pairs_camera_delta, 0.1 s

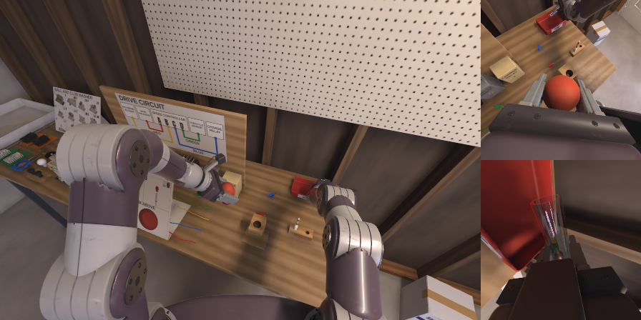R 429 126 1032, 52 -12 84, 4 -98 -17, 32. L -34 113 707, 61 39 69, 33 66 -67, 55. Base. Camera 882, 0 -72 -70

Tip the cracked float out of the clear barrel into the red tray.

R: position x=+0 y=-1 z=-2 rotation rx=-3.3 ry=+6.3 rz=-6.5 grip=-32 | L: position x=+0 y=+0 z=+0 rotation rx=+0.0 ry=+0.1 rz=+0.1 grip=-10
